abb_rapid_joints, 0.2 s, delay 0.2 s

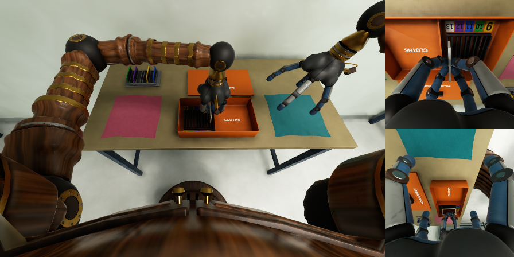R joints 83 82 -76 121 100 -98 -97, 520 -417 1060, 0 22 -97, -71 68 16, 195, tips 0 -110 179, 109 0 179, 0 109 179, -109 0 179. L joints 17 85 -91 115 82 -92 54, 519 -87 961, 5 1 -100, -71 70 -4, 10, tips 0 15 179, 15 -1 178, 1 -15 179, -14 1 178. Torso joints 298. Base. Head 0 61. Camera 102 -3 1525, 48 0 -88, 0 -100 0
T_ROB_R: MoveAbsJ [83.4,81.9,-75.9,120.5,100.5,-98.4,-97.3], vmax, fine, tool0;
T_ROB_R: g_MoveTo 195.4;
T_ROB_R: Set_thumb [0.0,-109.6,178.9];
T_ROB_R: Set_index [109.4,0.0,179.0];
T_ROB_R: Set_middle [0.0,109.4,179.0];
T_ROB_R: Set_ring [-109.4,0.0,179.0];
T_ROB_L: MoveAbsJ [16.6,85.3,-90.7,115.1,82.1,-92.0,53.8], vmax, fine, tool0;
T_ROB_L: g_MoveTo 9.9;
T_ROB_L: Set_thumb [0.0,14.9,178.6];
T_ROB_L: Set_index [14.8,-0.9,178.2];
T_ROB_L: Set_middle [0.6,-14.6,178.6];
T_ROB_L: Set_ring [-14.3,0.9,178.5];
Set_torso [298.3];
Set_base [0.0,0.0,0.0];
Set_head [-0.1,61.1];

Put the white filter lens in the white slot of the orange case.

T_ROB_L: MoveAbsJ [15.6,84.3,-95.4,117.9,73.6,-91.3,57.5], vmax, fine, tool0;
T_ROB_L: g_MoveTo 0.0;
T_ROB_L: Set_thumb [0.0,11.9,177.1];
T_ROB_L: Set_index [11.6,2.2,176.4];
T_ROB_L: Set_middle [-2.5,-9.9,176.1];
T_ROB_L: Set_ring [-11.2,-2.2,177.0];
Set_base [0.1,0.1,0.0];
